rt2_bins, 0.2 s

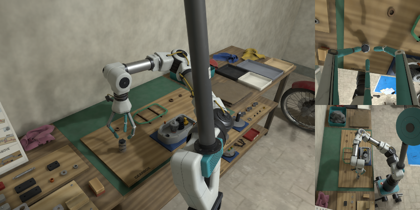R 474 -67 116, -1 0 -100, -53 -85 1, 46, tips 0 -30 199, 25 15 199, -25 15 199. Base. Camera -107 584 872, 43 -70 -56, -84 -54 3

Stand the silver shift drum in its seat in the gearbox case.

0 130 130 121 128 128 133 187 128 128 128 128 128 128 128 128 128 128 128 128
